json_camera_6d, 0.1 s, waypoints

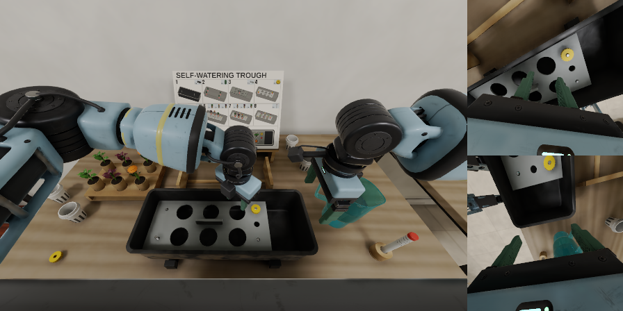R 203 103 412, 0 70 72, 0 -72 70, 99. L 9 129 492, 0 69 72, 75 48 -46, 44. Base. Head 0 46. Camera 1409, 0 -70 -72
{"right": {"position": [0.203, 0.103, 0.412], "rotation": [-1.000, 0.002, -0.002, -0.003, -0.719, 0.695], "gripper": 0.099}, "left": {"position": [0.009, 0.129, 0.492], "rotation": [0.663, -0.539, 0.520, 0.749, 0.479, -0.458], "gripper": 0.044}, "base": [0.000, 0.000, 0.000], "head": [-0.001, 0.799]}

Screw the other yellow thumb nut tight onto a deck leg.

{"right": {"position": [0.203, 0.103, 0.412], "rotation": [-1.000, 0.001, 0.001, 0.001, -0.719, 0.695], "gripper": 0.100}, "left": {"position": [-0.061, 0.137, 0.485], "rotation": [0.404, -0.656, 0.638, 0.915, 0.289, -0.282], "gripper": 0.044}, "base": [0.000, 0.000, 0.000], "head": [-0.001, 0.808]}
